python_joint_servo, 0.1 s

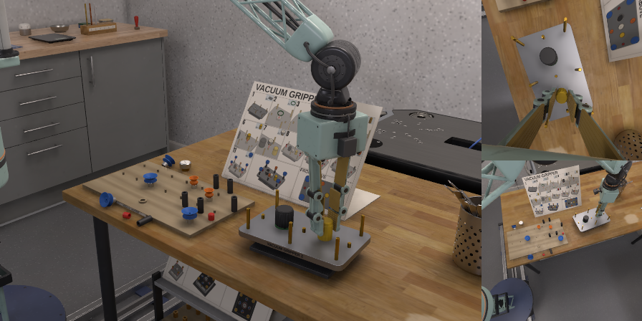R joints -22 72 56 0 52 -138, 987 379 95, 0 0 -100, 35 94 0, 30. Torso joints 252. Base. Camera 1532 -524 650, -61 70 -37, 75 66 0
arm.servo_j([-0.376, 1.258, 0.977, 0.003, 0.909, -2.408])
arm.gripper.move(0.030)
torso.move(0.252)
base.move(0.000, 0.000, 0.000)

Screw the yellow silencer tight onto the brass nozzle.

arm.servo_j([-0.376, 1.257, 0.978, 0.004, 0.906, -2.043])
arm.gripper.move(0.018)
